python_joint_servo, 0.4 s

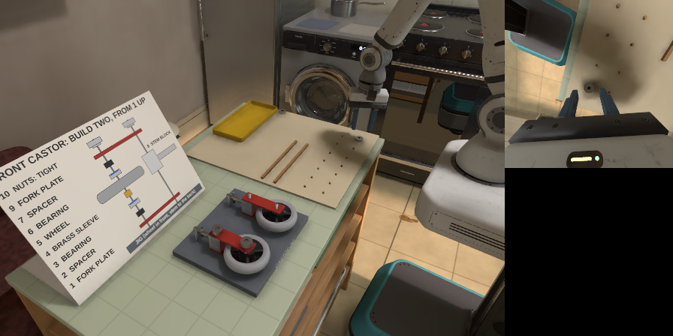R joints 9 20 136 1 24 -128, 416 -55 869, 0 0 -100, 87 49 0, 40. Torso joints 480. Camera 87 975 1453, 48 -65 -59, -81 -59 -1
arm.servo_j([0.155, 0.347, 2.366, 0.009, 0.425, -2.240])
arm.gripper.move(0.040)
torso.move(0.480)

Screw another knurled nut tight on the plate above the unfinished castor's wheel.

arm.servo_j([0.163, 0.355, 2.364, -0.005, 0.418, -2.234])
